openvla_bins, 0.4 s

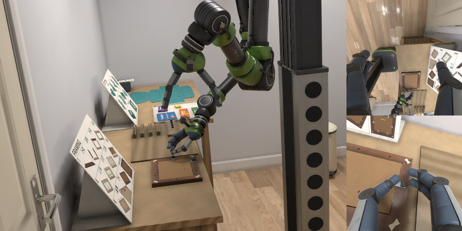R 0 140 1828, -74 67 8, -31 -44 84, 16, tips 0 -17 145, 12 15 147, -12 16 146. L 51 -36 1214, 9 96 26, -99 6 10, 126, tips 0 75 145, 12 -74 147, -12 -74 147. Base. Camera 1502, -11 -95 -28

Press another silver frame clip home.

126 128 131 139 128 84 31 128 128 128 128 128 128 128 128 128 128 128 128 128 128 128 255 128 128 128 128 128 128 128 128 128 128 128 128
